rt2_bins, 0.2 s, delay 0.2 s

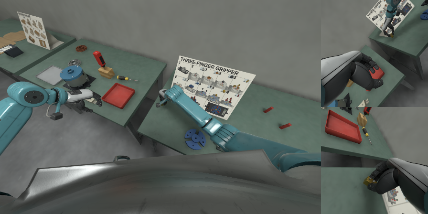R 502 -57 57, -2 -1 -100, 97 25 -2, 10, tips 14 33 124, 23 58 126, 6 59 125. L 403 300 198, 0 0 -100, -76 64 0, 30, tips 15 -24 124, 24 -69 126, 6 -69 126. Base. Camera 96 -5 651, 53 -4 -85, -8 -100 0

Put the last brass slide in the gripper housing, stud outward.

0 101 129 152 126 139 138 255 128 128 128 128 128 128 128 128 128 128 128 128 128 128 128 176 128 128 128 128 128 128 128 128 128 128 128 128
